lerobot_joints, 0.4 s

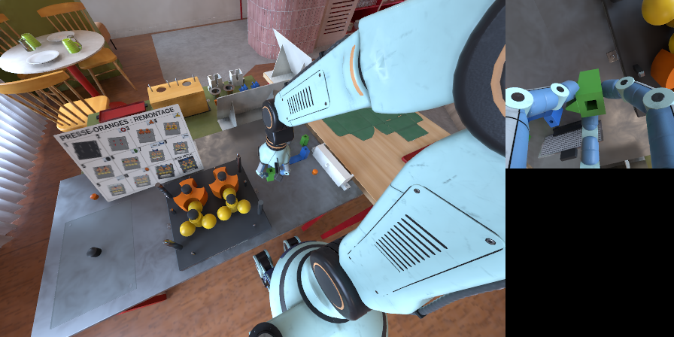R joints -1 -3 133 0 42 -39, 297 5 981, -1 1 -100, 78 63 0, 23, tips 0 -21 145, 18 10 144, -15 9 144. Torso joints 255. Base. Camera 38 183 1489, 49 -21 -85, -38 -92 0
{"j1.pos": -0.6, "j2.pos": -3.4, "j3.pos": 133.4, "j4.pos": 0.3, "j5.pos": 41.5, "j6.pos": -38.8, "grip.pos": 16, "thumb_x.pos": 0.0, "thumb_y.pos": -20.5, "thumb_z.pos": 144.7, "index_x.pos": 18.3, "index_y.pos": 9.6, "index_z.pos": 144.5, "middle_x.pos": -14.8, "middle_y.pos": 8.7, "middle_z.pos": 143.8, "t1.pos": 255.0, "forward.pos": 0.0, "left.pos": 0.0, "turn_left.pos": 0.0}

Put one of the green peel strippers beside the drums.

{"j1.pos": -9.6, "j2.pos": -5.8, "j3.pos": 125.7, "j4.pos": -1.4, "j5.pos": 52.5, "j6.pos": -32.3, "grip.pos": 5, "thumb_x.pos": 0.0, "thumb_y.pos": -11.1, "thumb_z.pos": 140.6, "index_x.pos": 7.3, "index_y.pos": 0.5, "index_z.pos": 137.5, "middle_x.pos": -7.3, "middle_y.pos": 5.7, "middle_z.pos": 140.3, "t1.pos": 255.0, "forward.pos": 0.1, "left.pos": 0.2, "turn_left.pos": 0.0}
